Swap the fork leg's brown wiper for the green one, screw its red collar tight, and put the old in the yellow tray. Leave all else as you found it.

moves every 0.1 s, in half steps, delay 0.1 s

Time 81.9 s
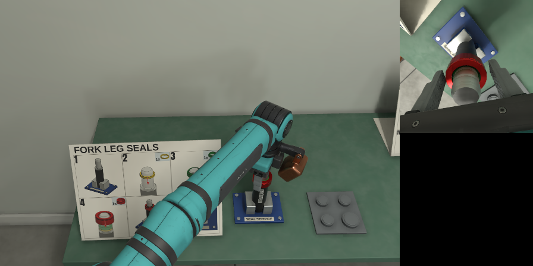C547 R541730413500600500528500596066

R497498497500346500500
R498498498502348500500
R498498498502348500500
R501496498502348501500
R499496497500348500500
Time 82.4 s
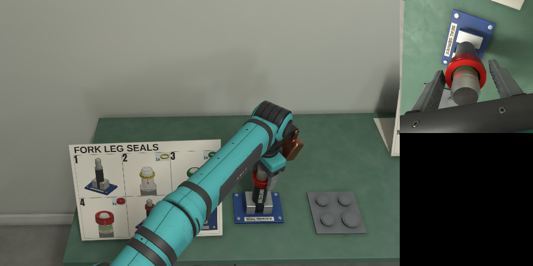C547 R541730413500600500433500574066

R500496497500348500500
R499496498500346500500
R499496498500346500500
R498498498500346500500
R498498498500348500500
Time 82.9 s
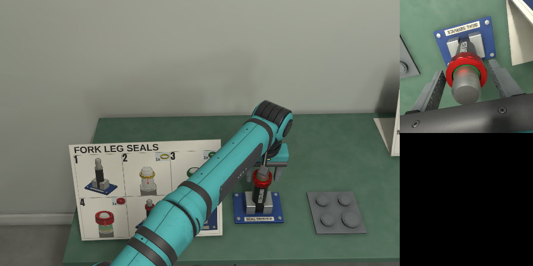C547 R541729413500600500402500481066

R498498498502348500500
R499496497502348501500
R499496497500348500500
R499498499500346500500
R499498498500346500500
